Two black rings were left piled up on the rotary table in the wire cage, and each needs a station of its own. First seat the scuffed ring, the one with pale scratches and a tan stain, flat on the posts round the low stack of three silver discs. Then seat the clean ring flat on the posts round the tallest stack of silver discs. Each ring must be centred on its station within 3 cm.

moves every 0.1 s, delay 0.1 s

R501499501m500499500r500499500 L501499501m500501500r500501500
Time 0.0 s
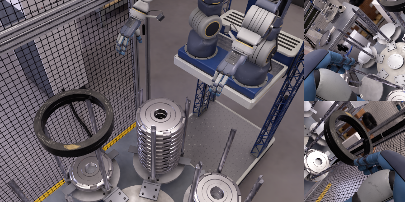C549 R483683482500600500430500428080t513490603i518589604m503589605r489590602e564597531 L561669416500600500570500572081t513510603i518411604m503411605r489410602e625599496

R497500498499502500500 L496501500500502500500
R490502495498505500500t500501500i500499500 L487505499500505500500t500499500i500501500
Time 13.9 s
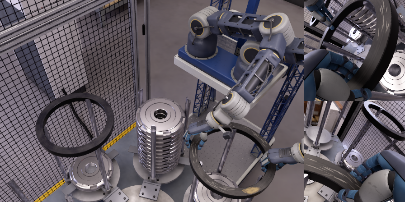C549 R542725390493595469402500521021t511523604i513557605m502557605r488555602e614652464 L607726371498600495596501472022t512478604i518444604m504444605r489441602e675654427

hold
R500499502t503533485i504476490m500491496r501497499 L500499502500500500500t504469487i499516494m500509497r501507498
Rt501513496i502491498m500496499r500499500 Lt501487497i499506498m500503499r500503499
Rt500499500i500501500m500501500r500501500 Lt500501500i500499500m500499500r500499500
Rt500497500i499503500m501503500r500503500 Lt500503500i500497500m500497500r500497500
R500499501t500496500i499505500m500505500r500505500 Lt500504499i501495500m500495500r500495500
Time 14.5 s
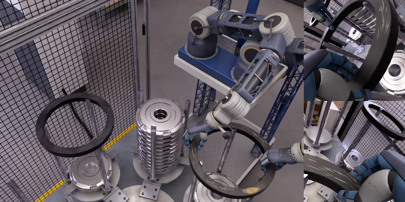C549 R541725390493595469402500521023t511521604i513557605m502557605r488555602e614652464 L607726371498600495596501472024t512480605i518443604m504443605r489440602e675654427

Rt501489500i501511500m501510500r500511500 Lt501510500i500489501m500490500r500492500
Rt501491500i502507500m501507500r501509500 Lt501508500i500491501m500493500r500495500
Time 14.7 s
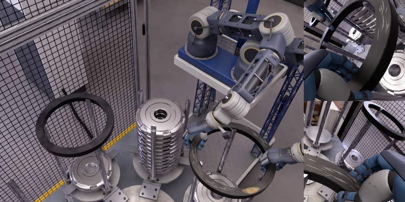C549 R542725390493595469402500521028t511519605i512560605m502560605r488557602e614652464 L607726371498600495596501472028t512482604i518441604m504441605r490438602e675654427

Rt501495500i504504500m501504500 Lt501504500i500497501m500496500r500498500
Rt501500500 Li500501500
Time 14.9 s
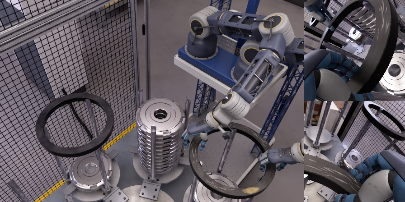C549 R541725390493595470402500521041t512513605i513566605m503566606r488564602e614652464 L607726371498600495596501472041t512487604i518434605m504434605r489433602e675654427

Ri503499500r501500500
R500497502t501500500i502501500r501501500 L500497501t500501500i500499500m500499500r500499500
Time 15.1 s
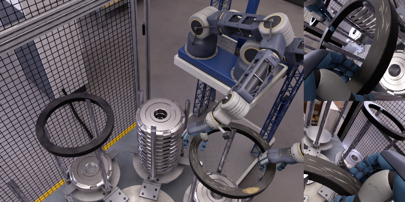C549 R541725390493595470402500521042t512512605i516566605m503566606r489566602e614652464 L607726371498600495596501472042t513488604i518434605m504434605r489433602e675654427

R500489502i501501500 L500489501t500501500
R500478502t500498500i500503500m500502500r500503500 L499478502t500502500i500497500m500497500r500497500
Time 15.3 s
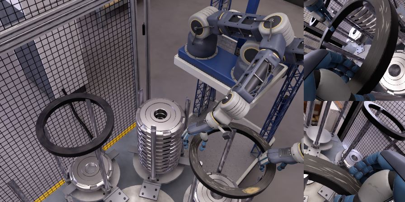C549 R541725390493595470402500521041t512512605i517566605m503566606r489566602e614652464 L607726371498600495596501472041t513488604i518434605m504434605r489433602e675654427

R494468503t500498500i500502500 L494468504r500498500
R484464506t500498500i500502500m500503500 L484464505t500502500r500498500
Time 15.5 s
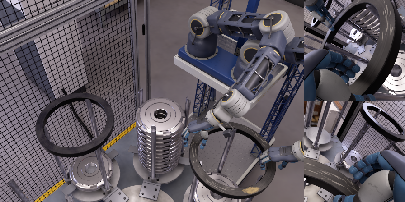C549 R541721390493595470402500521042t513512605i517567605m503567606r490567602e614650465 L606722371498600495596500472043t513489604i518433605m504433605r489432602e674652428

R468473511 L468473509500501500500
R454487514t500498500r500501500 L454487513i499499500
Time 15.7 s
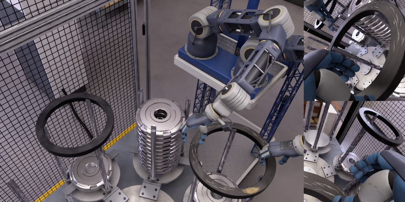C549 R538713391493595470402500521045t512511605i517568605m503568606r489569602e612645466 L603714372498600495596501472046t513490604i518432605m504431605r489431602e672648429

R447496516500501500500t500499500 L447495515501501500500
R446498517t500499500i500501500r500501500 L445497516t500501500m500499500r500499500
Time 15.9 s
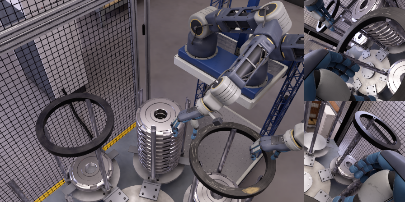C549 R529710394493595470402500521046t512510605i517569605m503569606r489569602e606642465 L594711374498600495596500472047t513490604i518431605m504431605r489431602e668644427

R447498518500501500500 L446498515500501500500i500499500
R447497517500501500500t500499500m500501500r500501500 L446498515500501500500
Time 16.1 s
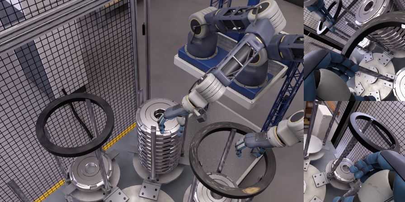C549 R517710397493595470402500522047t512510605i517569605m503569606r489570602e600639463 L582711377498600496596500471047t513490604i517431605m504431605r489430602e662642423

R446498517 L446498515e467495482
R446498517500501500500t500499500i500501500r500501500 L446498516500501500500t500501500i500499500m500499500r500499500
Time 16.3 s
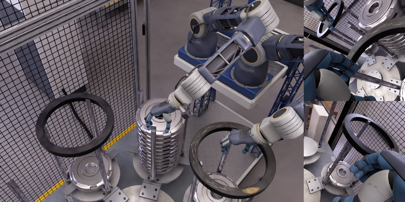C549 R506710400493595470403500523047t512509605i517570605m503569606r489570602e592637461 L571711380499600496596500470048t513491604i517430605m504430605r489430602e655640420

R447498517 L446498515501501500500
R447498517t500499500r500501500 L446498515
